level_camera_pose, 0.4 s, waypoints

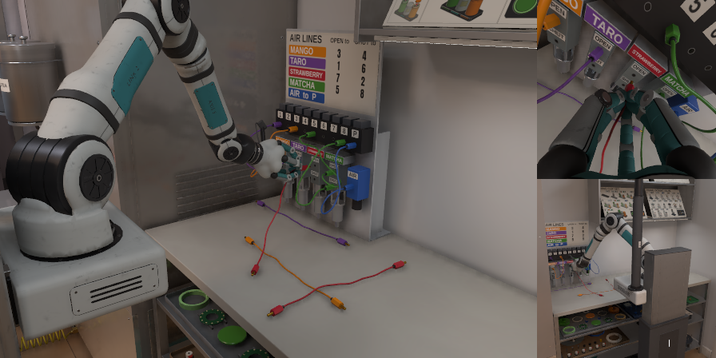R 74 401 1294, 72 41 56, 47 30 -83, 5, tips 0 -12 149, 10 -3 148, 4 7 146, -7 10 148, -9 -4 147. Base. Camera 594, 0 32 95, 100 0 0
R519600573572541556547530417005t500500500i500500500m500500500r500500500l500500500 B500500500

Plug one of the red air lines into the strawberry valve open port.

R523601577573538556548529418000t500504498i494502497m499497498r504494497l505503497
